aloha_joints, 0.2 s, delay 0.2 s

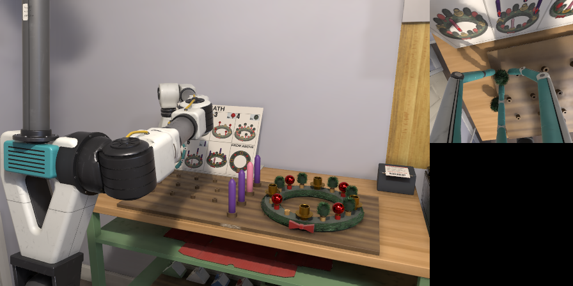R joints 104 0 -91 38 -86 94 -12, 711 72 900, 0 0 -100, -65 -76 0, 38, tips 0 -24 199, 21 12 199, -24 14 199. Torso joints 238. Base. Camera -540 -656 1371, 89 38 -25, 39 -92 -1
[1.819, 0.003, -1.580, 0.659, -1.502, 1.642, -0.210, 0.22, 0.000, -0.024, 0.199, 0.021, 0.012, 0.199, -0.024, 0.014, 0.199, 0.238, 0.000, 0.000, 0.000]

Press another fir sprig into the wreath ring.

[1.819, 0.004, -1.580, 0.659, -1.502, 1.642, -0.210, 0.11, 0.000, -0.009, 0.195, 0.003, 0.002, 0.193, -0.005, 0.003, 0.194, 0.238, 0.000, 0.000, 0.000]
